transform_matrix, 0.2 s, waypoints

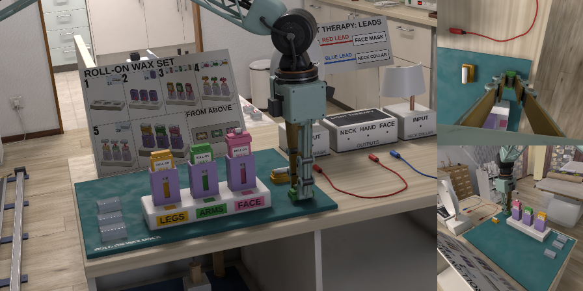R 918 -515 47, 0 0 -100, 0 -100 0, 26. Camera 445 -1718 609, 22 92 -33, 96 -27 -8
matrix: 1.000 0.005 -0.001 0.918 0.005 -1.000 0.000 -0.515 -0.001 0.000 -1.000 0.047; gripper: 0.026

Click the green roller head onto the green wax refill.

matrix: 1.000 0.005 -0.002 0.916 0.005 -1.000 0.001 -0.515 -0.002 -0.001 -1.000 0.086; gripper: 0.016
